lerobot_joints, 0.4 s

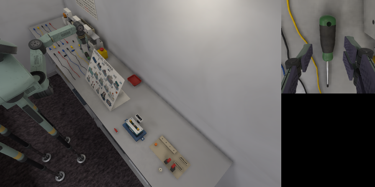R joints -68 102 91 74 77 92 -79, 754 303 80, 0 -1 -100, 95 -30 0, 50. Torso joints 612. Base. Camera 169 -908 1094, 45 38 -81, 68 -74 3
{"j1.pos": -67.6, "j2.pos": 102.2, "j3.pos": 91.2, "j4.pos": 74.1, "j5.pos": 77.4, "j6.pos": 92.2, "j7.pos": -78.9, "grip.pos": 42, "t1.pos": 611.6, "forward.pos": 0.0, "left.pos": 0.0, "turn_left.pos": 0.0}

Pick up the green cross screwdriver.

{"j1.pos": -67.9, "j2.pos": 98.8, "j3.pos": 93.9, "j4.pos": 75.7, "j5.pos": 80.0, "j6.pos": 88.4, "j7.pos": -79.6, "grip.pos": 42, "t1.pos": 611.6, "forward.pos": 0.0, "left.pos": -0.1, "turn_left.pos": 0.0}
